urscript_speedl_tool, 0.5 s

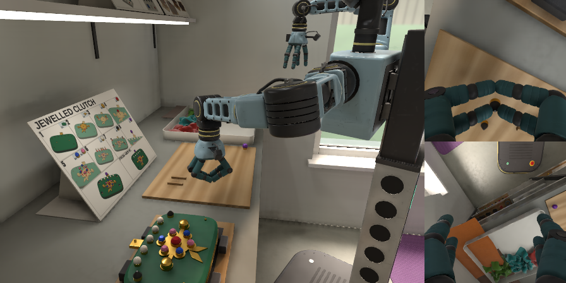R 362 149 1308, 0 100 0, -62 0 -78, 112, tips 19 -66 131, 19 66 131, -19 66 131, -19 -66 131. L -5 421 755, 2 100 -6, -96 0 -28, 0, tips 19 6 108, 19 -7 108, -19 -11 109, -19 11 109. Base. Camera 476, 0 36 93, 100 0 0

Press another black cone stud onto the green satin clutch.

speedl(in_tool([0.001, 0.000, 0.000, 0.00, 0.00, 0.00]), a=5) # right
rq_move(0) # right
set_thumb([0.000, 0.000, 0.000]) # right
set_index([0.000, 0.000, 0.000]) # right
set_middle([0.000, 0.000, 0.000]) # right
set_ring([0.000, 0.000, 0.000]) # right
speedl(in_tool([0.145, 0.066, -0.023, 0.01, -0.01, -0.10]), a=5) # left
rq_move(255) # left
set_thumb([0.000, 0.000, 0.000]) # left
set_index([0.000, 0.000, 0.000]) # left
set_middle([0.000, 0.000, 0.000]) # left
set_ring([0.000, 0.000, 0.000]) # left
set_base([0.000, 0.000, 0.000])
